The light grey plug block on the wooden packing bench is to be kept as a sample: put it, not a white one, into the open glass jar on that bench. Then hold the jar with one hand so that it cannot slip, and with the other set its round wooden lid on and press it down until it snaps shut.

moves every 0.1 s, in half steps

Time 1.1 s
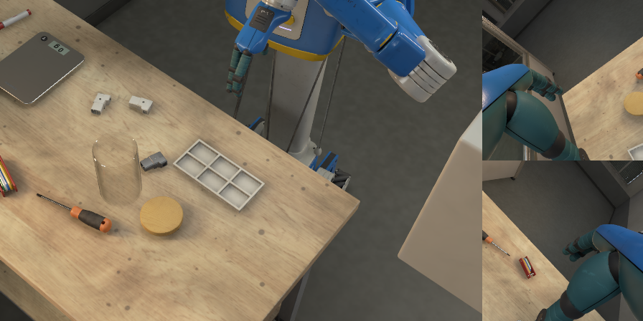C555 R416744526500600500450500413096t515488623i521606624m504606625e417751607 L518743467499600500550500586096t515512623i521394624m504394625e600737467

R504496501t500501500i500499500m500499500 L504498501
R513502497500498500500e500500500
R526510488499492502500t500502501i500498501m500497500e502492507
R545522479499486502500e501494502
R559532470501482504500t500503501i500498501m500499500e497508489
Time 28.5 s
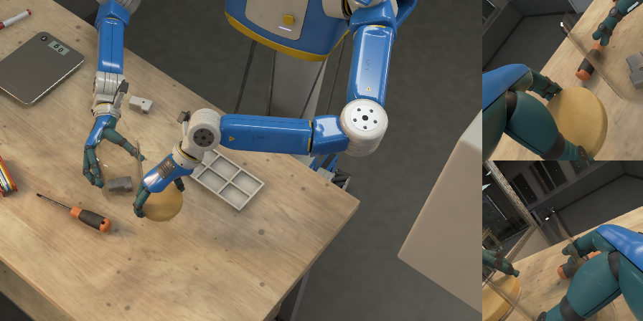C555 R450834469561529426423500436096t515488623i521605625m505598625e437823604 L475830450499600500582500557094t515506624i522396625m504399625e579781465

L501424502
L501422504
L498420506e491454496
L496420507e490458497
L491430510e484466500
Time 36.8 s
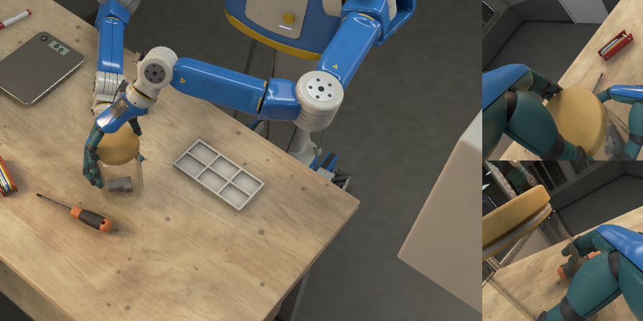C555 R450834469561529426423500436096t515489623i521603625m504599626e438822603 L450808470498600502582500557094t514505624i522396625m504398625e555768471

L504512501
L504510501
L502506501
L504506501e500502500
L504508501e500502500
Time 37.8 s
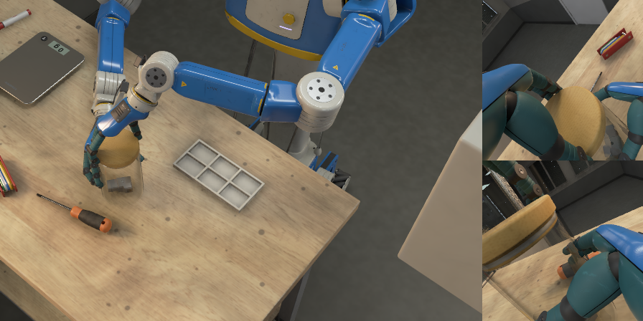C555 R450834470561529426423500436096t514490623i521606624m504600626e438823603 L450811470497600501582502557094t514505624i522395625m503398625e555769471

L504526501
L504530501t503464500
L504532501
L506534502
L506536502
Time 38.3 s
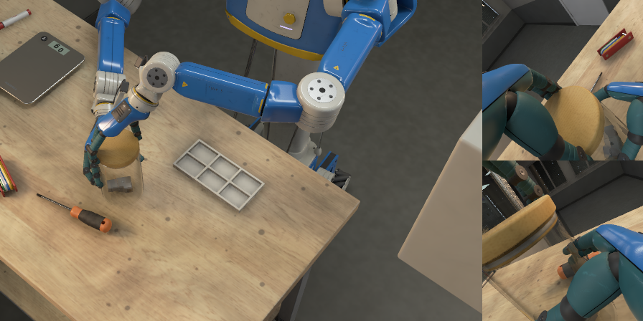C555 R450834470561529426423500436096t514490623i521606624m504600626e437823603 L450811470496600501582503557094t514504624i522394624m503397625e555770471

L504536501
L504538501
hold
Rt500516503i500490503
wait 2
L506530500503500495500
L506526500503500497500
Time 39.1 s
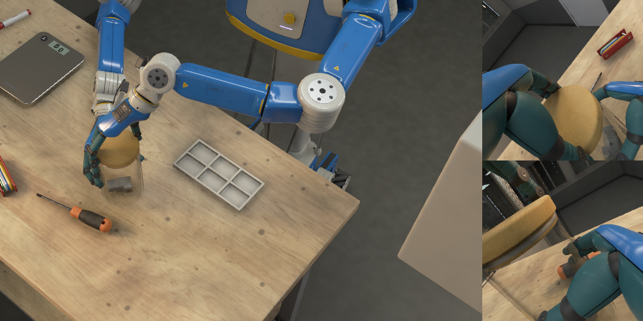C555 R450834470561529426423500436096t514489623i521606624m504600626e437822603 L450812470495600501582503557094t514504624i522394624m503397625e555771471

L504522499
L504518499
L504514499501500496500
L504510499
L504506501501500498500
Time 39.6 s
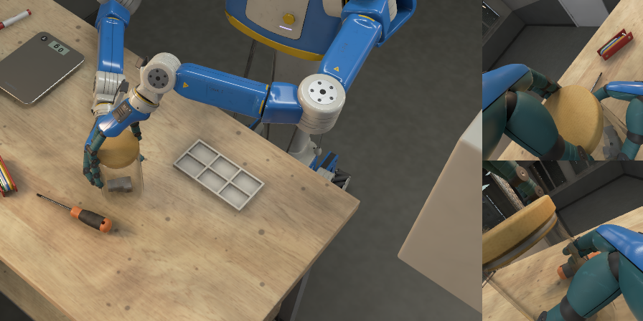C555 R450834469561529426423500436096t514489623i521605624m504599626e438823603 L450812470495600501582504557094t515504624i522394624m503397625e556771470

L502504501
L502502501
L504498501
L504498501500500500500
L504496501
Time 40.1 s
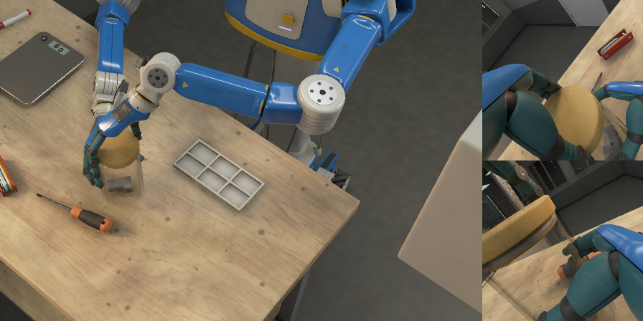C555 R450834469561529426423500436096t515489623i521605625m504599626e438823603 L450812470495600500582504557094t515504624i522394624m503397625e556770470

hold
hold
L502496501
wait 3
L504494501
hold
Lt500465500
hold
hold
L504498501
L504500501t500474502i499516504m501512501
Lt500491502i500505502m500504501
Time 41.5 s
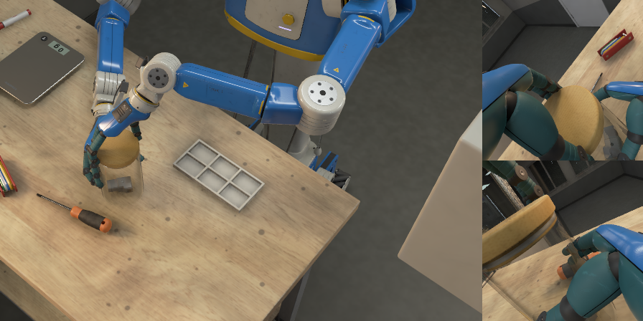C555 R450834469561529426423500436096t515489623i521605625m504599626e438823604 L450812470495600500582504557094t515505624i522394624m503397625e556770470

Lt500501500i500499499m500499500
Lt500502500i500497498m500497500
Lt500503500i500493497m500495499
Lt500514495i499485490m500486493
Lt505523487i499480484m501488493
Lt500517490i499486489m501488492
